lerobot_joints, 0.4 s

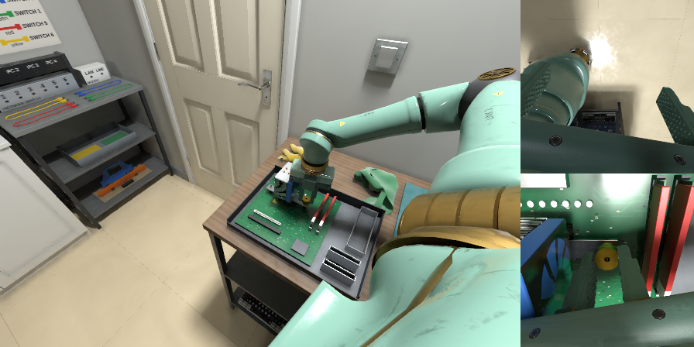R joints -39 96 17 114 -118 73 72, 345 -453 65, 0 0 -100, -89 -45 0, 22. L joints 53 127 -63 127 127 -80 -64, 221 520 218, 1 0 -100, 100 0 1, 110. Torso joints 344. Base. Head -43 43. Camera 124 -56 565, 54 -50 -68, -68 -73 0
{"right_j1.pos": -39.5, "right_j2.pos": 96.5, "right_j3.pos": 17.2, "right_j4.pos": 113.6, "right_j5.pos": -118.2, "right_j6.pos": 72.8, "right_j7.pos": 72.1, "right_grip.pos": 20, "left_j1.pos": 53.3, "left_j2.pos": 126.9, "left_j3.pos": -63.0, "left_j4.pos": 127.1, "left_j5.pos": 127.3, "left_j6.pos": -80.1, "left_j7.pos": -63.5, "left_grip.pos": 100, "t1.pos": 343.5, "forward.pos": 0.0, "left.pos": 0.0, "turn_left.pos": 0.0, "pan.pos": -43.1, "tilt.pos": 42.9}

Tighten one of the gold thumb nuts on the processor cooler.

{"right_j1.pos": -41.1, "right_j2.pos": 95.6, "right_j3.pos": 19.5, "right_j4.pos": 113.8, "right_j5.pos": -119.4, "right_j6.pos": 73.9, "right_j7.pos": 112.0, "right_grip.pos": 0, "left_j1.pos": 53.3, "left_j2.pos": 127.0, "left_j3.pos": -63.0, "left_j4.pos": 127.1, "left_j5.pos": 127.3, "left_j6.pos": -80.1, "left_j7.pos": -63.5, "left_grip.pos": 100, "t1.pos": 343.5, "forward.pos": 0.0, "left.pos": 0.0, "turn_left.pos": 0.0, "pan.pos": -43.0, "tilt.pos": 42.9}
